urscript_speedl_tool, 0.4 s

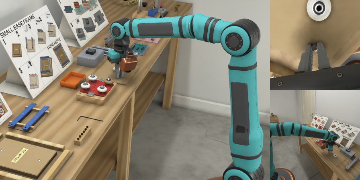R -6 921 1867, 0 100 0, 88 0 47, 12. Camera 944, 3 47 88, 100 -7 0

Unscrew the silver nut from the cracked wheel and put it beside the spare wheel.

speedl(in_tool([-0.003, -0.001, 0.002, 0.00, 0.00, 0.00]), a=5)
rq_move(255)
